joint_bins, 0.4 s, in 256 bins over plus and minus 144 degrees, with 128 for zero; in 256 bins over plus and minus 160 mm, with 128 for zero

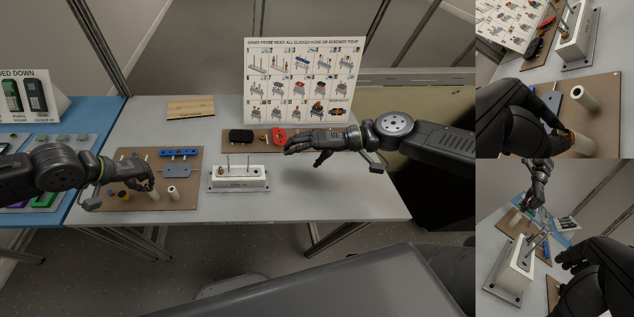R joints 109 95 -128 120 143 -38 -79, 389 -260 115, 16 39 -91, 36 83 42, 81, tips 13 -10 103, 18 89 104, 3 90 105, -11 90 102, -24 88 86. L joints 103 65 -122 125 83 -33 0, 422 166 74, -1 0 -100, -50 87 0, 0, tips 12 -30 104, 13 -47 106, 5 -37 54, -8 -34 49, -17 -32 45. Torso joints 740. Base. Head -13 53. Camera 124 -18 535, 58 -13 -80, -23 -97 0

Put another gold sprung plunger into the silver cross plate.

128 128 128 128 128 128 128 255 128 128 128 128 128 128 128 128 128 128 128 128 128 128 128 129 129 129 129 130 126 127 0 128 128 128 128 128 128 128 128 128 128 128 128 128 128 128 128 128 128 128 128 128
